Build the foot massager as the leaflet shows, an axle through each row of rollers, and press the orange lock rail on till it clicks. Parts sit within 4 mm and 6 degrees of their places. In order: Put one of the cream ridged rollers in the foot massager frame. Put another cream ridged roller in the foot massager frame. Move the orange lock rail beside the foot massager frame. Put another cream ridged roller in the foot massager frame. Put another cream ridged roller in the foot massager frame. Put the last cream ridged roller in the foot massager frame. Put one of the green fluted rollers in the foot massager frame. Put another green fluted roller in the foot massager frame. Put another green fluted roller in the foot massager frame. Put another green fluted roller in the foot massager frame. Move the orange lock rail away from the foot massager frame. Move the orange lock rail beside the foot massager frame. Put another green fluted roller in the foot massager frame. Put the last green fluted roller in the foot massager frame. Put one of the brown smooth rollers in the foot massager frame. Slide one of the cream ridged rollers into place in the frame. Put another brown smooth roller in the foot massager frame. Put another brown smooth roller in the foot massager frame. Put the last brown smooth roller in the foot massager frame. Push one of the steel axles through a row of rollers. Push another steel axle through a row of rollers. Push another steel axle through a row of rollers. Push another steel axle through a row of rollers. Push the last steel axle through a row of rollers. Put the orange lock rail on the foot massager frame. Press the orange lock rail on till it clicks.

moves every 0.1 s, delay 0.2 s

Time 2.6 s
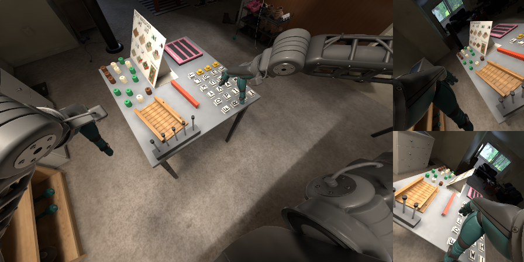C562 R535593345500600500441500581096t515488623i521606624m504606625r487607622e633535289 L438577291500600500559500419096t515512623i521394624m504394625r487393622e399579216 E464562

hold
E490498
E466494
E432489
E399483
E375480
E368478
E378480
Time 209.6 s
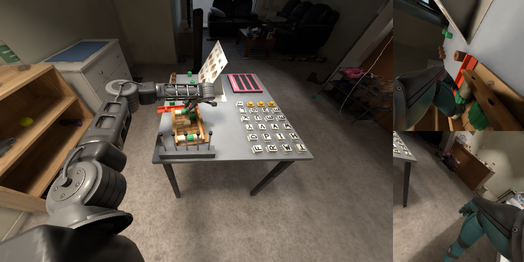C549 R601599178500600500590500544096t515488623i521606624m504606625r487607622e528540092 L486630407443581487516495401017t513475624i515432625m506455563r490457555e435570354 E563549

Lt500502500i500498500
Lt500504500i500496500
hold
hold
Lt501500500i500498500m500501504r500502504
Li500499500m500502507r500503506
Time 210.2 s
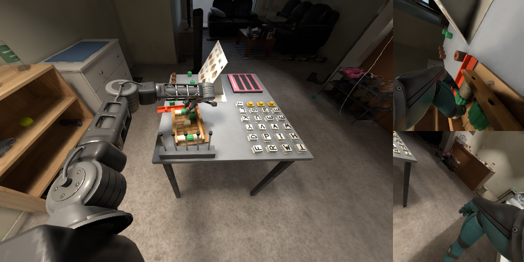C549 R601599178500600500590500544096t515488623i521606624m504606625r487607622e528540092 L486630407443581487516495401023t514479624i515428626m506455563r490457555e435570354 E563549

Lt501500500m500502508r500503507
Lm500500506r500501506
Lm500500504r500500505
Lr500499503
Lm500500502
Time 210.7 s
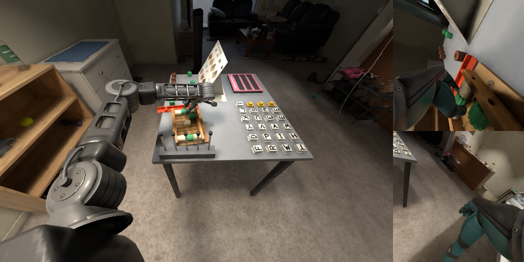C549 R601599178500600500590500544096t515488623i521606624m504606625r487607622e528540092 L486630407443581487516495401023t515480624i515426626m506457571r490461563e435570354 E563549

L501496500
L502489501
L504481502
L504475503
L503471504501499499500
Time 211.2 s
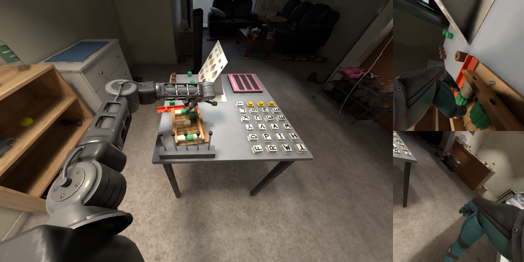C549 R601599178500600500590500544096t515488623i521606624m504606625r487607622e528540092 L486628407443581487516495401023t515480624i515426626m506457574r490460566e435570354 E563549

L501470505503497497500
L497476506506494494500
L493486506509491491500t500501501i500499500
L490494504510489490500
L490497503511489490500
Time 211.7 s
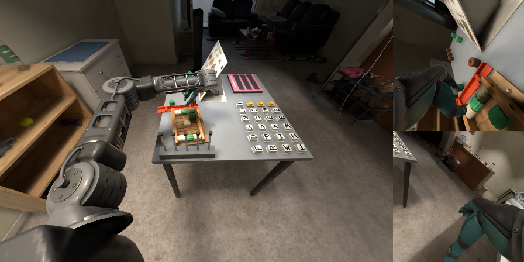C549 R601599178500600500590500544096t515488623i521606624m504606625r487607622e528540092 L487615409447584488520498402023t515480624i515426626m506457574r490460566e434568354 E563549

L490498504511489490500
L490498504511489490500
L490498503510489490500t500501500
L490498503510489490500t500500499
L490498503511489490500t500501500i500499500
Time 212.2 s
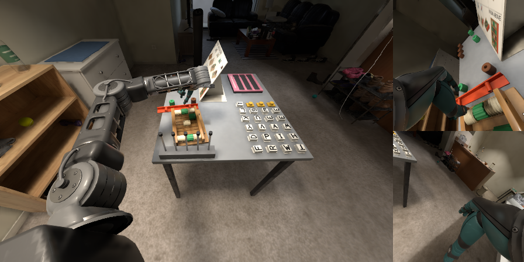C549 R601599178500600500590500544096t515488623i521606624m504606625r487607622e528540092 L483613412465594496539510409025t515481625i515425626m506457574r490460566e427569352 E563549

L489498504511489490500i500500499
L489497503511489490500i500499500
L490497503510489490500
L490498502510489490500
L490498503511489490500
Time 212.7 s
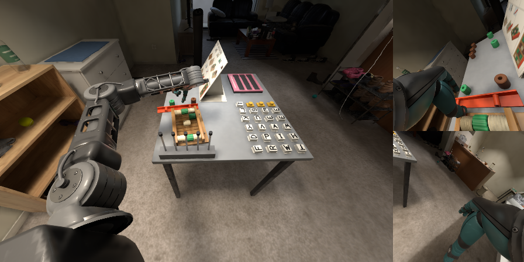C549 R601599178500600500590500544096t515488623i521606624m504606625r487607622e528540092 L478612414482598509559518421026t514482625i515425625m506457574r490460566e419571350 E563549

L491498503511489490500t501501500
L491499503511489490500
L491500503510489490500
L489502504510489490500
L489505505511489490500i500499500
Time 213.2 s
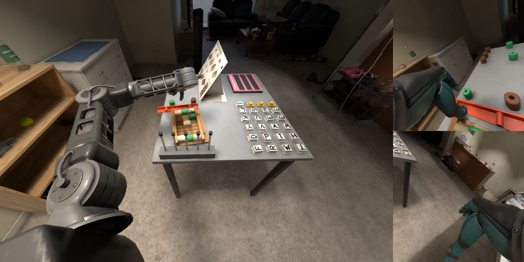C549 R601599178500600500590500544096t515488623i521606624m504606625r487607622e528540092 L474611416497597525576518438027t515482625i515424626m506457574r490460566e413573348 E563549

L487508506511489490500
L487510507510489490500
L487512508510489490500e492507494
L487513508510490490500
L487513509511490490500
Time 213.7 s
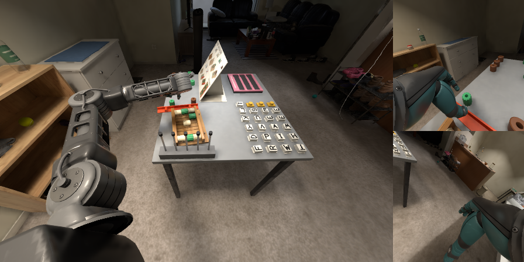C549 R601599178500600500590500544096t515488623i521606624m504606625r487607622e528540092 L469613420508590543589513457028t515483625i515423626m506457574r490460566e408574345 E563549

L487514509510490491500
L488516508509490492500
L491519507507493494500
L496522507504496496500
L499521507
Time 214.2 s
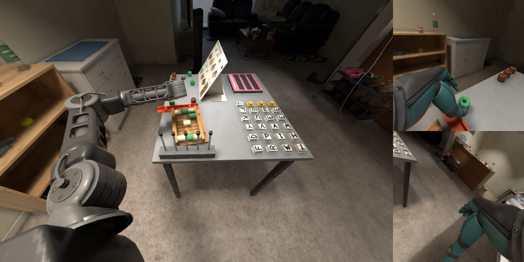C549 R601599178500600500590500544096t515488623i521606624m504606625r487607622e528540092 L463620425513579560597503475028t515483625i515423626m506457574r490460566e404576343 E563549

L501518506
L501515506500500500500
L501512505
L500509503
hold
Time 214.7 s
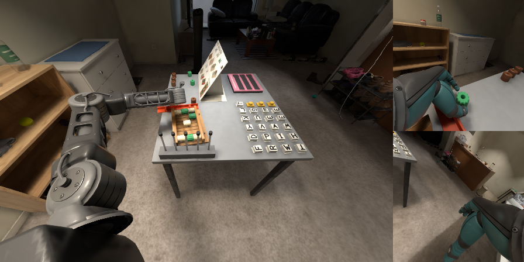C549 R601599178500600500590500544096t515488623i521606624m504606625r487607622e528540092 L462629429514577563598500479028t515483625i515423626m506457574r490460566e406576345 E563549

hold
hold
Lt500494500i500506500
hold
Lt500494500i500506500
Lt500494500i500506500
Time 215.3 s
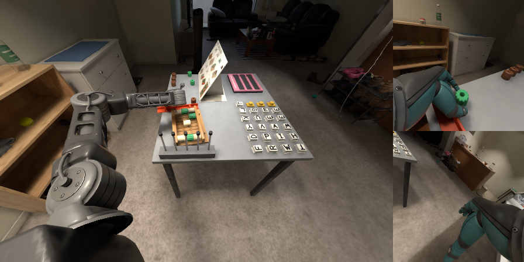C549 R601599178500600500590500544096t515488623i521606624m504606625r487607622e528540092 L462632429514577563598500479026t515482625i515424626m506457574r490460566e407576345 E563549

Li500506500
Lt500496499i501504499
Lt500491498i501509498m500500498r500500498
Lt501486496i502514496m500500497r500500497
Lt501485496i502515496m500500497
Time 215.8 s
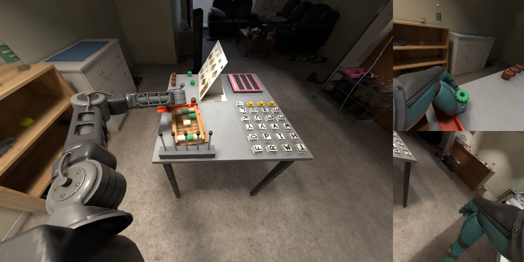C549 R601599178500600500590500544096t515488623i521606624m504606625r487607622e528540092 L462632429514577563598500479018t515476625i515430626m506457574r490460566e407576345 E563549

Lt501484496i502516496m500500497r500500497
Lm500500497r500500497
Lm500500497
Lm500500497r500500497
L500498500
L500491499m500500497r500499497
